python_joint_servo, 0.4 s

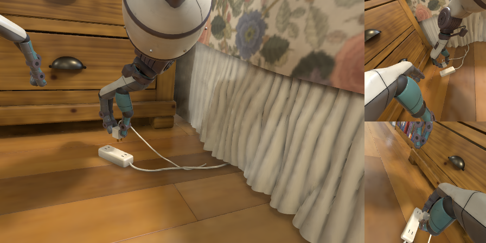R joints 79 9 -58 43 79 -44 -74, 772 36 100, 1 0 -100, 17 98 0, 21, tips 20 34 154, 28 76 155, 6 75 155. L joints 33 28 -27 113 -4 -59 41, 578 166 238, 0 0 -100, -100 0 0, 119, tips 21 13 152, 30 -130 154, 6 -130 154. Torso joints 130. Camera 234 -351 362, 89 32 -33, 36 -93 8
right.servo_j([1.385, 0.157, -1.009, 0.750, 1.381, -0.772, -1.299])
right.gripper.move(0.021)
right.move_thumb(0.020, 0.034, 0.154)
right.move_index(0.028, 0.076, 0.155)
right.move_middle(0.006, 0.075, 0.155)
left.servo_j([0.576, 0.496, -0.479, 1.976, -0.072, -1.036, 0.710])
left.gripper.move(0.119)
left.move_thumb(0.021, 0.013, 0.152)
left.move_index(0.030, -0.130, 0.154)
left.move_middle(0.006, -0.130, 0.154)
torso.move(0.130)

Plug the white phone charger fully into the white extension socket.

right.servo_j([1.373, 0.117, -0.992, 0.672, 1.396, -0.744, -1.359])
right.gripper.move(0.006)
right.move_thumb(0.026, 0.076, 0.137)
right.move_index(0.029, 0.049, 0.143)
right.move_middle(0.007, 0.061, 0.148)
